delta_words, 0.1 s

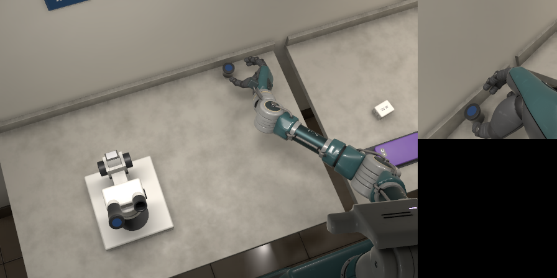R 143 1486 776, -63 57 53, 64 -1 77, 60, tips 15 10 124, 24 84 125, 7 85 125, -10 41 66, -21 39 59. Base. Camera 2373, 3 94 35, 100 -3 0

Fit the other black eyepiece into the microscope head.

R left 1 down 2 away 1 open 1t500500500i500500500m500500500l500500499
